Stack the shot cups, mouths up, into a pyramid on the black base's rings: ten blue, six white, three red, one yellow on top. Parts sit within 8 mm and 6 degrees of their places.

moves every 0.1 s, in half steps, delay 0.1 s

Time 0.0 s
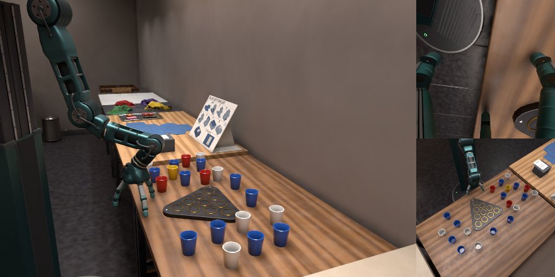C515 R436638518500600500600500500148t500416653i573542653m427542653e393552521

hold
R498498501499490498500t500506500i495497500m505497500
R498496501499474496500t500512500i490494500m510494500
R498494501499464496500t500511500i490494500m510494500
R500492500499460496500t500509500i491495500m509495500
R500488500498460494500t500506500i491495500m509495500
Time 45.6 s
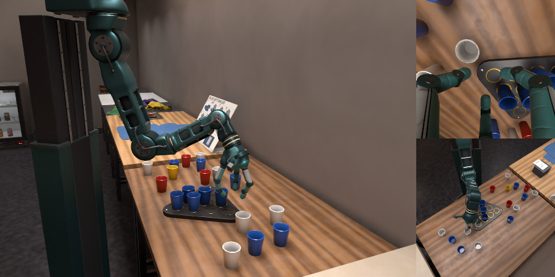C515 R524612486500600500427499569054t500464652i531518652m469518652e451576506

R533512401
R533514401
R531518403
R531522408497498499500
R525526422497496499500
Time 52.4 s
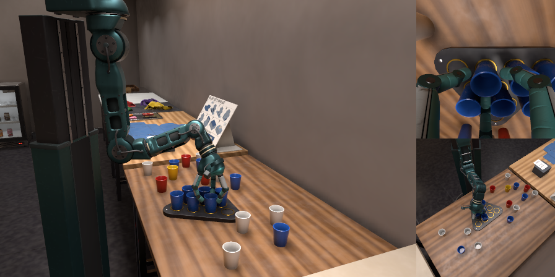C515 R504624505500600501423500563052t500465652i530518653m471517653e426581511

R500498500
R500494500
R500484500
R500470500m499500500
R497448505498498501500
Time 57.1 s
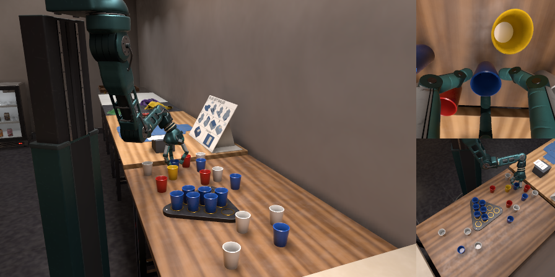C515 R461627608500600500401500511047t500468652i528516653m473516653e430574545

Rt500507498i490494496m510494496
Rt500508498m510494496
R500488500
R500468500
R501442497
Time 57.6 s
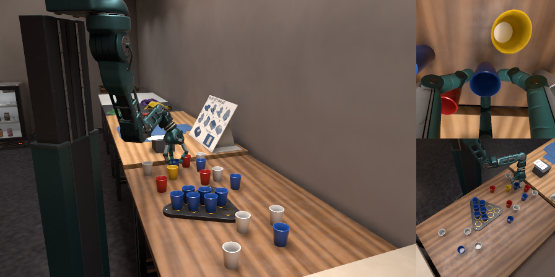C515 R461625608500600500401500511043t500469652i526515652m475515652e430574545

R504418492
R513414470500504500500
R527430441500508500500
R537456414498510501500
R541476402498512501500
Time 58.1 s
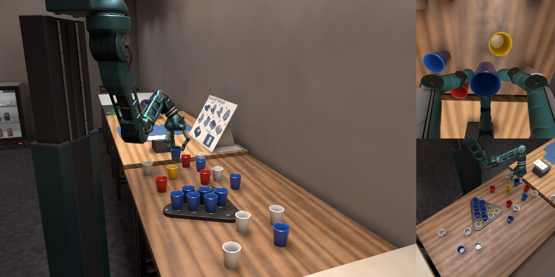C515 R466607597500600501401500515043t500469652i526515652m475515652e431576541

R544488397498516501500
R543498395498520501500
R544504397498520501500
R544508397497522499500
R545508399499524498500
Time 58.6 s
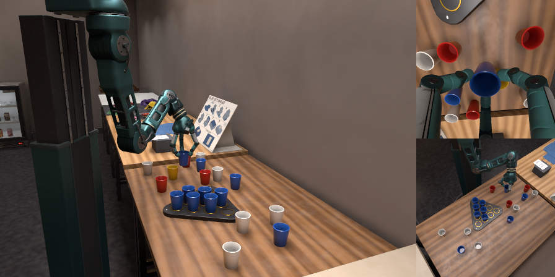C515 R477606571500600500405499531043t500469652i526515652m475515652e431580526

R545510399499526498500
R543512400500528500500
R543516400498530501500
R541524402497530499500
R540536409497528499500
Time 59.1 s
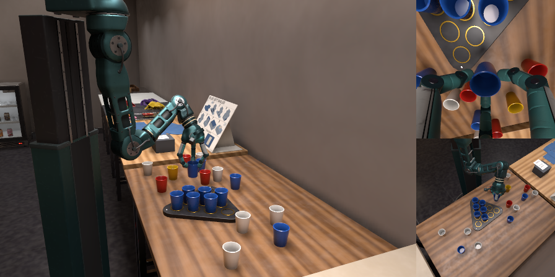C515 R488610545499600501416499554043t500469652i526515652m475515652e428581516

R531544429497522499500
R519548456497514499500
R510538480499506498500
hold
R500504500
